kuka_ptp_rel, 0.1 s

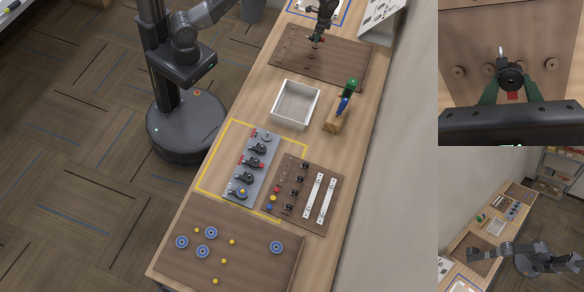R joints -54 64 44 0 71 38, 517 526 878, 0 0 -100, -28 96 0, 43. Torso joints 455. Base. Camera 1027 -906 2189, -32 39 -86, 77 64 0

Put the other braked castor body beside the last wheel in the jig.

PTP_REL {A1 1.49, A2 -2.01, A3 3.46, A4 0.00, A5 -1.44, A6 -1.49}
GRIP(29.9)
